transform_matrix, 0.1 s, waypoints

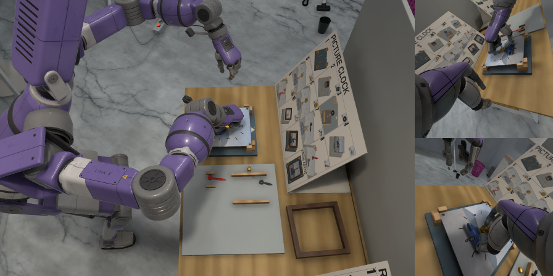R 582 -41 36, -1 0 -100, 91 41 -1, 13, tips 17 27 106, 17 67 108, 7 43 69, -10 41 60. L 616 151 77, 0 -1 -100, -49 87 -1, 16, tips 15 -25 125, 15 -68 125, 6 -43 74, -10 -41 66. Base. Camera 441 -651 1043, 6 50 -86, 98 -18 -4
right matrix: -0.409 0.913 -0.006 0.582 0.913 0.409 -0.004 -0.041 -0.002 -0.007 -1.000 0.036; gripper: 0.013; thumb: 0.017 0.027 0.106; index: 0.017 0.067 0.108; middle: 0.007 0.043 0.069; ring: -0.010 0.041 0.060
left matrix: -0.870 -0.493 0.001 0.616 -0.493 0.870 -0.005 0.151 0.002 -0.005 -1.000 0.077; gripper: 0.016; thumb: 0.015 -0.025 0.125; index: 0.015 -0.068 0.125; middle: 0.006 -0.043 0.074; ring: -0.010 -0.041 0.066
base: 0.000 0.000 0.000

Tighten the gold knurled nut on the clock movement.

right matrix: -0.690 0.724 -0.001 0.584 0.724 0.690 0.002 -0.041 0.002 0.001 -1.000 0.037; thumb: 0.017 0.028 0.106; middle: 0.007 0.043 0.073; ring: -0.010 0.040 0.065
left gripper: 0.014; thumb: 0.015 -0.026 0.125; index: 0.014 -0.068 0.125; middle: 0.006 -0.044 0.075; ring: -0.010 -0.041 0.065
base: 0.000 0.001 0.000
